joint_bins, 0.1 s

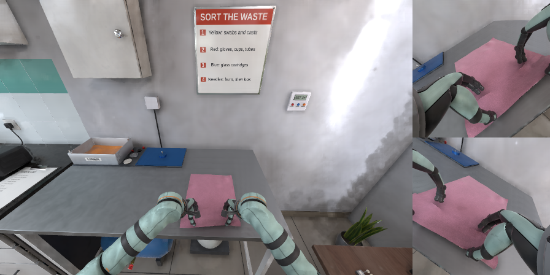R joints 22 16 -26 110 49 -103 79, 444 -72 29, -12 30 -95, 99 -2 -13, 47, tips 13 10 105, 18 69 106, 3 69 105. L joints 27 22 -35 109 51 -97 84, 444 58 26, -12 -29 -95, -99 2 11, 50, tips 12 -8 104, 18 -70 105, 3 -71 105. Torso joints 333. Base. Head 1 27. Camera 108 2 599, 87 2 -50, 2 -100 0

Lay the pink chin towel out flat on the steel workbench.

123 130 124 131 115 140 124 173 127 126 128 128 129 128 128 129 128 123 130 125 132 114 138 125 199 128 128 128 128 128 128 128 128 128 128 128 128 128 128 128
